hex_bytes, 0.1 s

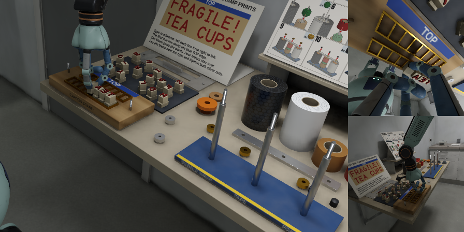R -159 526 907, 4 98 -21, 83 -15 -54, 27, tips 0 28 102, 16 8 147, -16 8 147. Base. Camera 589, 6 56 83, 99 -11 0

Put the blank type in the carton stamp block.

7F280D81187B85C7F7EB780080080083B8088137C5813816800800800
